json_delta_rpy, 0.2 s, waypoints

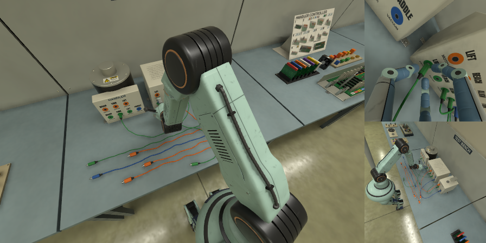R 580 99 59, 87 -1 -49, 23 -87 44, 30, tips 0 -23 146, 20 12 147, -20 12 147. Base. Head -22 55. Camera 39 183 670, 53 -21 -82, -38 -93 0

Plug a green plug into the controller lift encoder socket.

{"arm": {"position": {"x": 2.0, "y": 0.7, "z": -5.4}, "rotation": {"roll": -0.1, "pitch": -8.1, "yaw": 0.5}, "thumb": {"thumb_x": 0.0, "thumb_y": 0.1, "thumb_z": -0.1}, "index": {"index_x": -0.7, "index_y": -0.6, "index_z": -0.3}, "middle": {"middle_x": 0.3, "middle_y": 0.0, "middle_z": -0.1}}}
